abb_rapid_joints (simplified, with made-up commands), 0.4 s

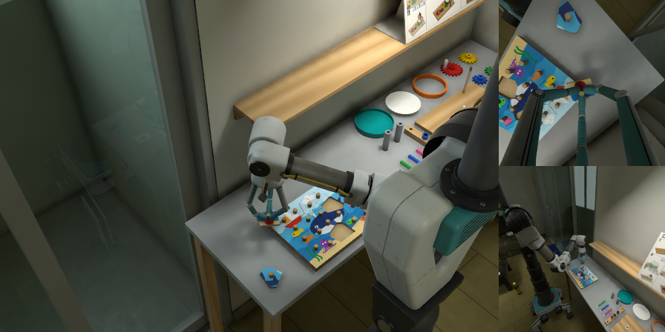R joints 18 9 -37 97 18 -105 29, 487 -85 68, 1 0 -100, 98 19 1, 7, tips 0 -10 198, 8 5 199, -8 5 199. Torso joints 519. Base. Camera -224 515 1262, 54 -41 -73, -64 -77 -4
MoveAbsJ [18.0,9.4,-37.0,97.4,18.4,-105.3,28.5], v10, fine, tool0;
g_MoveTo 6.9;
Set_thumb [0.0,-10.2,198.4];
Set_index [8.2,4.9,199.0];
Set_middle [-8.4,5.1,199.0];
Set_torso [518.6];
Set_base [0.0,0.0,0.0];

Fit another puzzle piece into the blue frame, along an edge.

MoveAbsJ [6.4,25.2,-36.2,116.3,24.5,-104.8,10.5], v300, fine, tool0;
g_MoveTo 0.0;
Set_thumb [0.0,-0.7,195.1];
Set_index [-4.9,-2.8,193.6];
Set_middle [4.6,-2.6,193.7];
Set_base [-0.1,0.1,0.0];
